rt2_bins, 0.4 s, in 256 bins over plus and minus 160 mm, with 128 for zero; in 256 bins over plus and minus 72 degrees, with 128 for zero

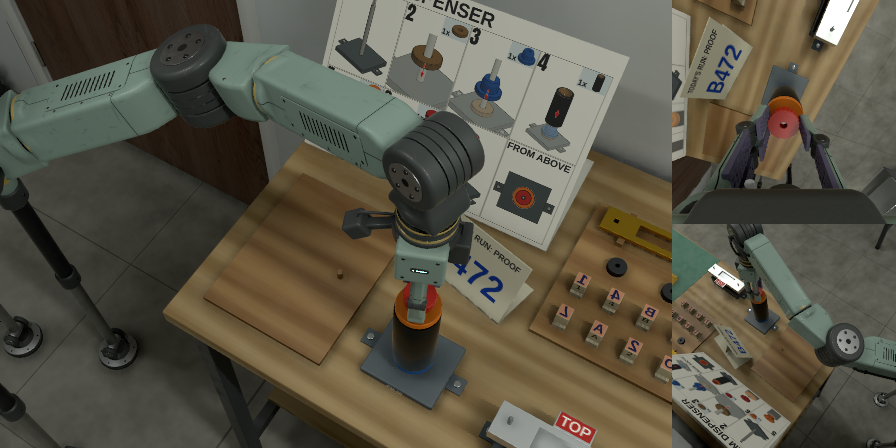R 850 -101 197, 0 0 -100, -1 -100 0, 38. Camera 871 -544 1005, -14 54 -83, 98 19 -4

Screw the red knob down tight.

0 128 128 128 128 128 127 132
